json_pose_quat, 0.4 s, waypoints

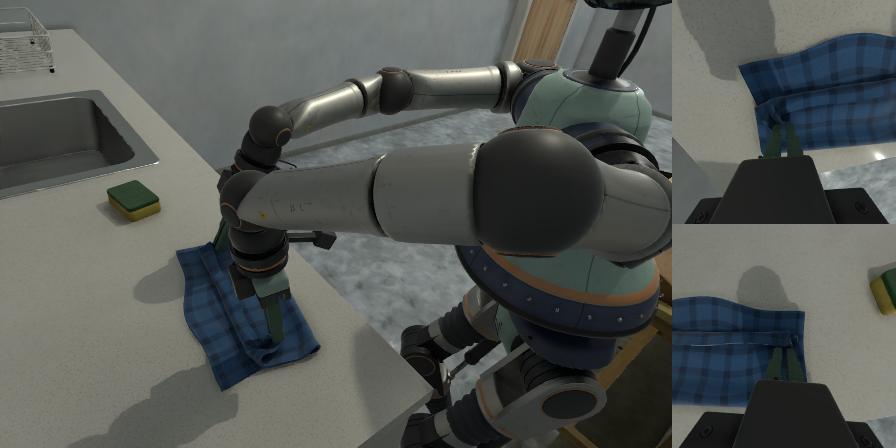R 595 106 936, 34 21 -92, 53 -85 0, 6. L 454 281 940, -11 -7 -99, 54 -84 0, 7. Camera 361 680 1431, 5 -81 -59, -99 -13 9
{"right": {"position": [0.595, 0.106, 0.936], "rotation": [0.055, -0.941, -0.271, -0.197], "gripper": 0.006}, "left": {"position": [0.454, 0.281, 0.940], "rotation": [0.020, 0.958, 0.279, -0.062], "gripper": 0.007}}

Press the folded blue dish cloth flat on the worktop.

{"right": {"position": [0.629, 0.125, 0.938], "rotation": [0.094, -0.921, -0.265, -0.270], "gripper": 0.008}, "left": {"position": [0.490, 0.315, 0.944], "rotation": [0.020, 0.958, 0.279, -0.063], "gripper": 0.008}}
